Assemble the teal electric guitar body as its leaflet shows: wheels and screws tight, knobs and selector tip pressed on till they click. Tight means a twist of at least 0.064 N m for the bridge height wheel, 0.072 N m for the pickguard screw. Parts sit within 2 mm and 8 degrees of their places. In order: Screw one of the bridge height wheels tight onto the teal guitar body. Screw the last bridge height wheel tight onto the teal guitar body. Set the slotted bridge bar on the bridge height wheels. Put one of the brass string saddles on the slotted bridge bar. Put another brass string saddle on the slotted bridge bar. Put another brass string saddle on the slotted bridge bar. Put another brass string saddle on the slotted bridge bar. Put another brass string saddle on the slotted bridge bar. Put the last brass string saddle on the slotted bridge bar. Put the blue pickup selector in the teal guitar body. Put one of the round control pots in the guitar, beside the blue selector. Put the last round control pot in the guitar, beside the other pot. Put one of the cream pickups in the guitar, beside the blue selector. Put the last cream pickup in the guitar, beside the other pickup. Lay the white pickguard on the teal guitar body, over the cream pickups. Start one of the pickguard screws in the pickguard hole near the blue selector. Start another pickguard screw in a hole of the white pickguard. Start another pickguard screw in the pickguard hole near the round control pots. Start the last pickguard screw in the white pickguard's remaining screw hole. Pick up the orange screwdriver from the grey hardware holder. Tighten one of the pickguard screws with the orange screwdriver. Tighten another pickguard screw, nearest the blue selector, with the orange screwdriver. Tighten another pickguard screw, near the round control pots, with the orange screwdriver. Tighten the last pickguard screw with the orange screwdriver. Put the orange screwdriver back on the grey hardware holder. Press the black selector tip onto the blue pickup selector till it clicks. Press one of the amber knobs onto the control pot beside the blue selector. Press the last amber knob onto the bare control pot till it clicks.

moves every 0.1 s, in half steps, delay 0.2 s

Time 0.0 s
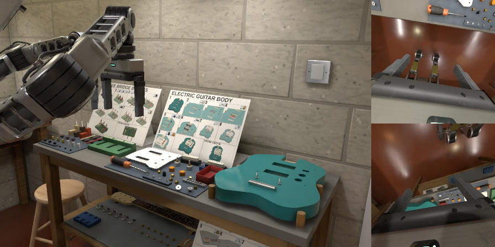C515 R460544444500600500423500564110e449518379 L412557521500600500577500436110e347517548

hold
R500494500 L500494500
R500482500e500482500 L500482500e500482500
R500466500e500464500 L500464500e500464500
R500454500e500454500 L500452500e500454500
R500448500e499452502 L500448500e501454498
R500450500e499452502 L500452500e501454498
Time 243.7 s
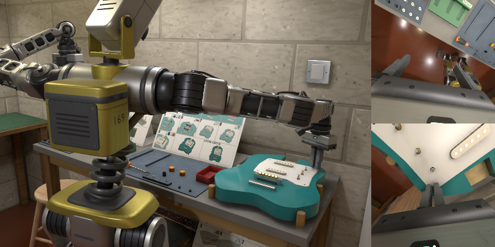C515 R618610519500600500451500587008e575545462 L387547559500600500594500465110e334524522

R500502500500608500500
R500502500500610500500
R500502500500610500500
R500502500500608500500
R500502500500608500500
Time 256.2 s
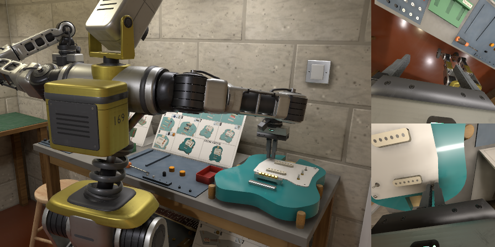C515 R583609540500600500414500551008e573544470 L387547559500600500594500465110e334524522

R500504500501586498500
R500504500500604500500
R500504500500608500500
R500504500500610500500
R500504500500610500500
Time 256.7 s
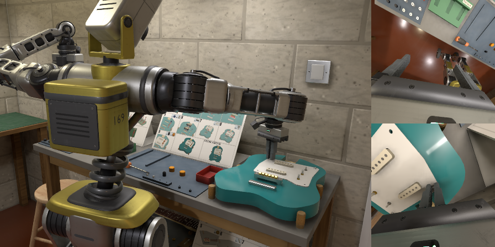C515 R583610540500600500452500588008e573544470 L387547559500600500594500465110e334524522

R500504500500610500500
R500504500500610500500
R500504500500610500500
R500504500500610500500
R500504500500610500500
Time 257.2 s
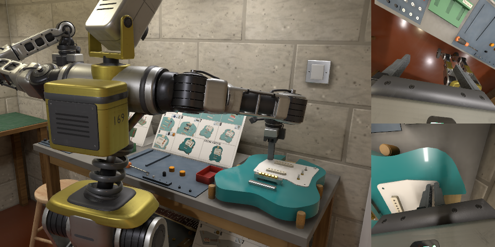C515 R583610540500600500551500586008e572545470 L387547559500600500594500465110e334524522

R500504500500608500500
R500504500500608500500
R500504500500610500500e501496498
R500504500500610500500
R500504500500610500500
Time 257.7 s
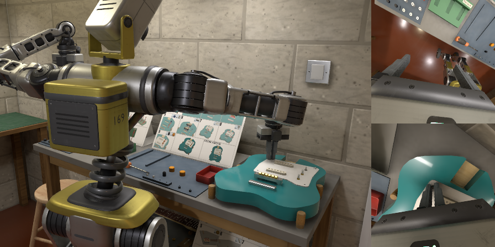C515 R583610540500600500600500501008e572546469 L387547559500600500594500465110e334524522

R500504500500610500500
R500504500500610500500
R500504500498608499500
R500504500500608500500
R500504500500610500500
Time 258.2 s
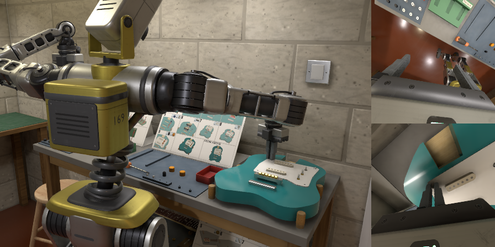C515 R583610540500600501552500414008e572546469 L387547559500600500594500465110e334524522

R500504500500610500500
R500504500500610500500
R500504500500610500500
R500504500499610502500
R500504500499602502500
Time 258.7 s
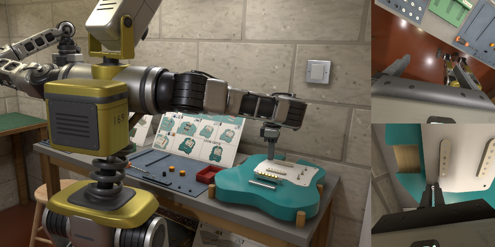C515 R583610540501600500453500412008e572547469 L387547559500600500594500465110e334524522

R500504500500562500500
R500504500500522500500
hold
hold
R500504500500500500514
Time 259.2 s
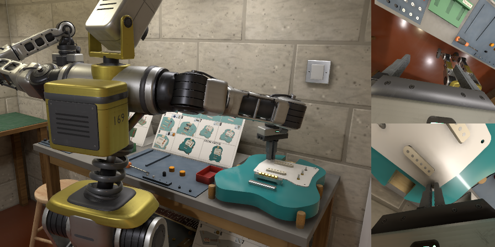C515 R583610540500600500408500462008e572548469 L387547559500600500594500465110e334524522

R500504500500500500509
hold
hold
R500494500
R497470501
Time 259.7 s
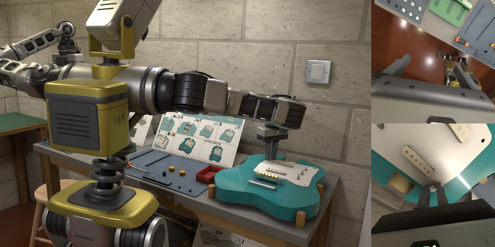C515 R583611540500600500407500462016e572549469 L387547559500600500594500465110e334524522

R489448499500494500500
R458456492500466500500e509478484
R425476486500436500500
R405490481500422500500
R399498480500418500500
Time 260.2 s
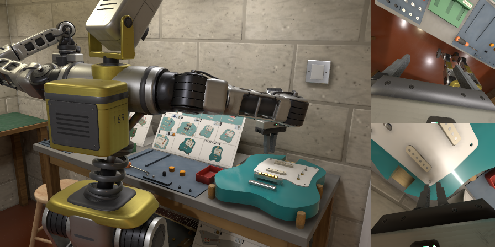C515 R579603540500600500412500452017e573545468 L387547559500600500594500465110e334524522

R397502479499416502500
R395502479497416501500
R395500480497416501500
R395500480499416502500
R395500479500416500500
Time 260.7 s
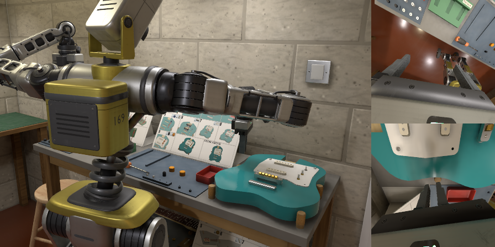C515 R551602534501600500471500404017e574546466 L387547559500600500594500465110e334524522

R397500479500416500500e488500536
R396500481499416502500e481502546
R396500481499418502500
R395502479499418502500
R397500479500416500500
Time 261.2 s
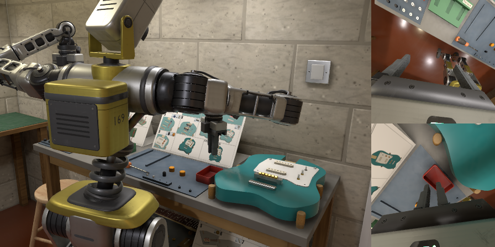C515 R523602529501600500549500413017e570547475 L387547559500600500594500465110e334524522

R396498481500416500500
R395500480499418502500
R395500479499418502500
R399502480500418500500
R409514483500422500500
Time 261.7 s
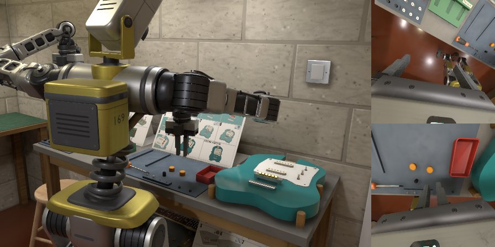C515 R494602524500600500597500474017e559550493 L387547559500600500594500465110e334524522

R423530485499434502500
R451548491499462502500
R479556497502488501500
R496538498
hold
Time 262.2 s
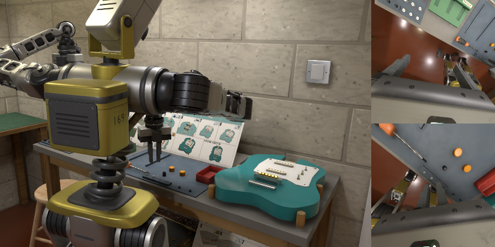C515 R472608519501600500593500536017e542554506 L387547559500600500594500465110e334524522

R500500500
hold
hold
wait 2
R500520500e500502500
R500538500
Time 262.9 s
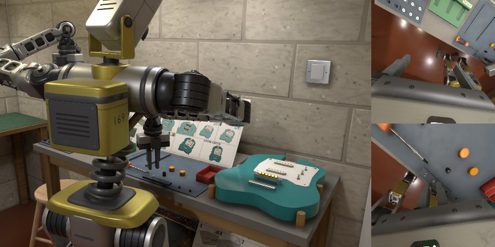C515 R471613519500600501593500536017e542557505 L387547559500600500594500465110e334524522

R500540500
R500530500
R500516500
R500506500
hold
